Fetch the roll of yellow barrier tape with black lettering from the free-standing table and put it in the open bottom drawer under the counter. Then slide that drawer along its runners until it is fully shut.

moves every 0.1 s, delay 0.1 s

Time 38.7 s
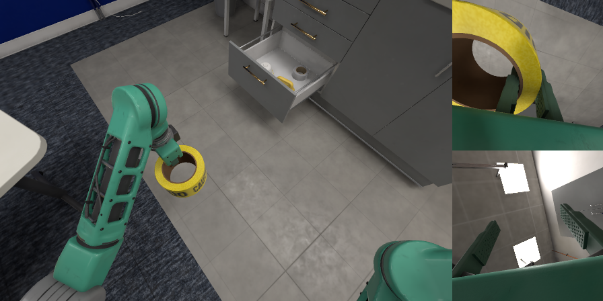C564 R611530248568427504561560551104e535626172 L464636312500600500434500575023e431606230 E526564

B507496500
B517491500
B529483500
B539477500
B546472500
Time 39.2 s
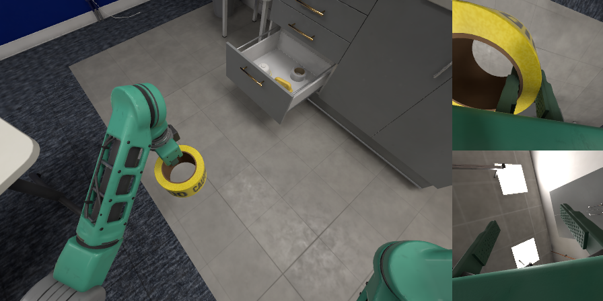C564 R611530248569427504561561551104e536626172 L463635312500600500434500575023e432606230 E526564

B552469500
B555467500
B555467500
B554468500
B550470500
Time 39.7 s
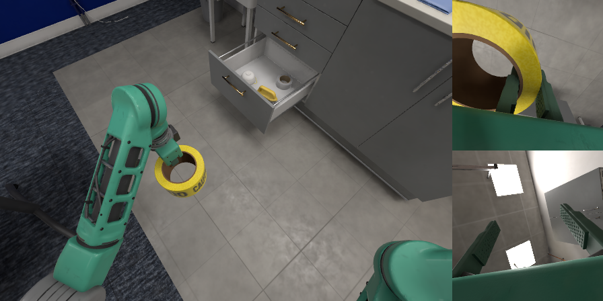C564 R611530248568427504561560551104e536626172 L464635312500600500434500575023e432606229 E526564

B544474500
B536479500
B527484500
B516491500
hold
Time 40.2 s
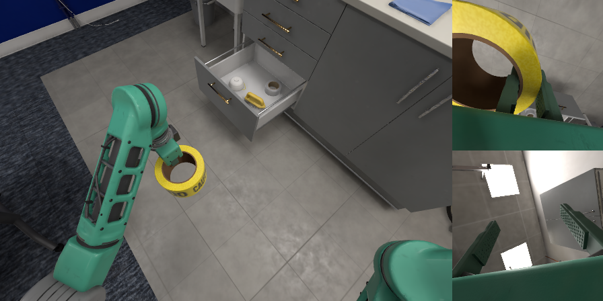C564 R611530248568427504561560551104e535627171 L464635312500600500434500575023e431606229 E526564

B503502499
B508505498
B515507497
B521510495
B527513494
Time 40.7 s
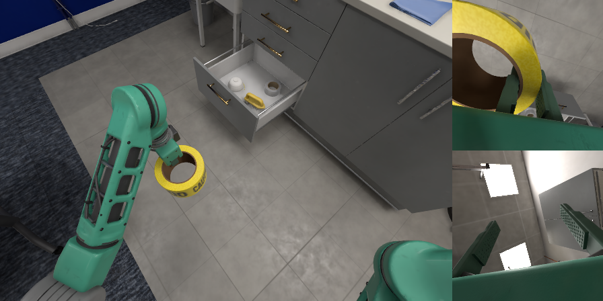C564 R611530248568427504561560551104e536626172 L464635312500600500434500575023e432606230 E526564

B532515493
B536517491
B541520490
B545522489
B550524489
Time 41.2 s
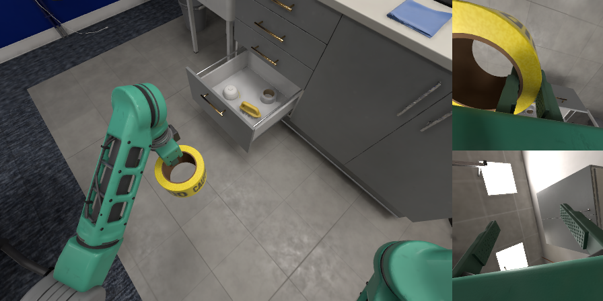C564 R611530248568427504561561551104e536626172 L464635312500600500434500575023e432606230 E526564

B553526488
B556528487
B559529486
B562530485
B564531485
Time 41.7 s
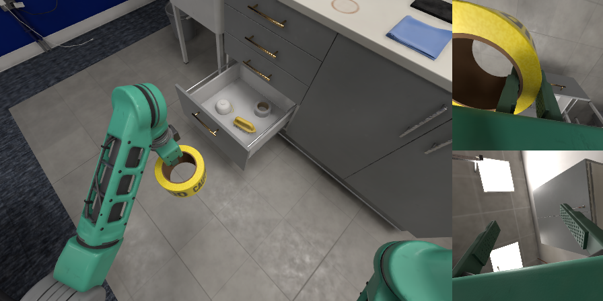C564 R611530248568427504561561551104e536626172 L463635312500600500434500575023e432606230 E526564

B565532485
B567533484
B567532484
B567532484
B566532484
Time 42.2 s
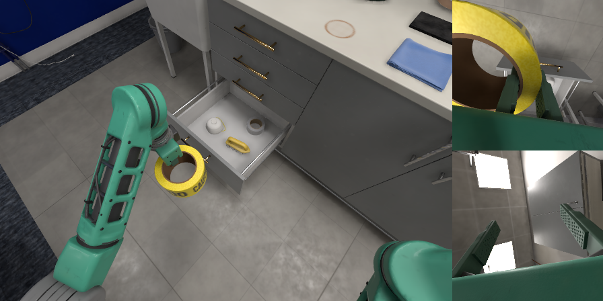C564 R611530248568427504561560551104e536626172 L463635312500600500434500575023e432606229 E526564

B565532485
B564531485
B562530485
B559529486
B556528487
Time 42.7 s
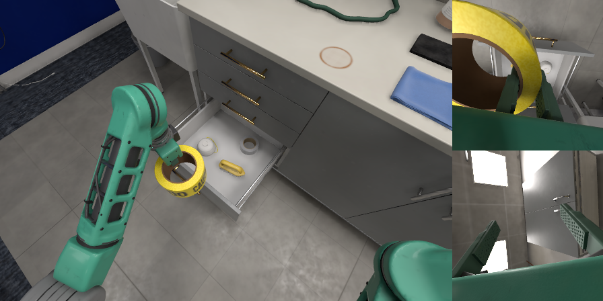C564 R611530248568427504561560551104e536626172 L464635312500600500434500575023e432606229 E526564

B552526488
B549524488
B545522489
B541520490
B535518492
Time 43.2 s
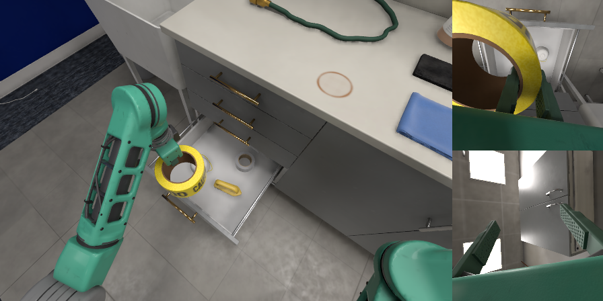C564 R611530248568427504561560551104e536626172 L464635312500600500434500575023e432606229 E526564

B530515493
B526513494
B521510495
B514507497
B508504498
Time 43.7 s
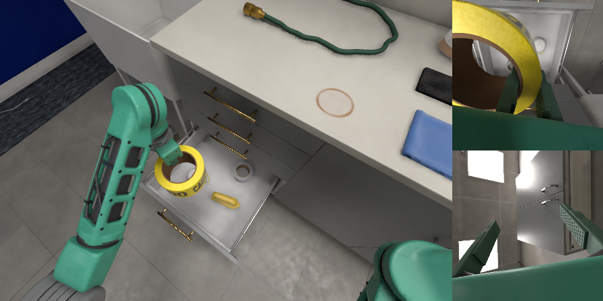C564 R611530248568427504561560551104e536626171 L464635312500600500434500575023e432606229 E526564

hold
hold
hold
hold
hold
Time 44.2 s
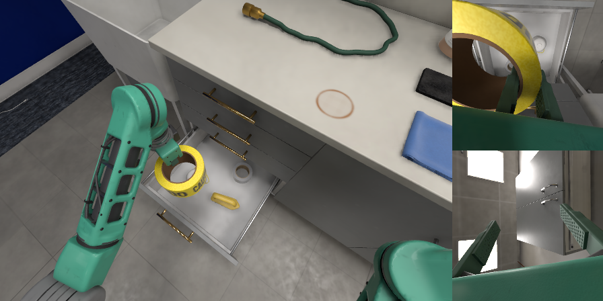C564 R611530248568427504561560551104e536626172 L464635312500600500434500575023e432606229 E526564

hold
hold
R500501500
R500505500e500505500 L500504500e500504500
R500513500e500513500 L500512500e500512500
R500521500e500520500 L500521500e500520500
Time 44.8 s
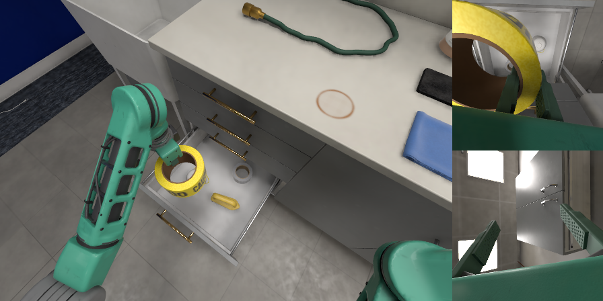C564 R611530248569427504561560551104e536626172 L463636312500600500434500575023e432606229 E526564

R500527500e499524498 L500526500e500525500
R500527500e499524499 L500526500e500526500
R500527501e500525499 L500526500e500525500
R500524500e500525501 L500523500e500523500
R500524500e500525500 L500523500e500523500
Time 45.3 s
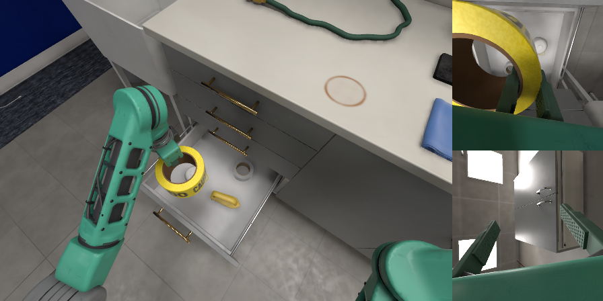C564 R611532248569427504561561551104e535626171 L463637312500600500434500575023e432607229 E526564

R500521500e501523502 L500519500e500521501
R500514500e501520503 L500513500e501515501
L501505501
hold
R500500501
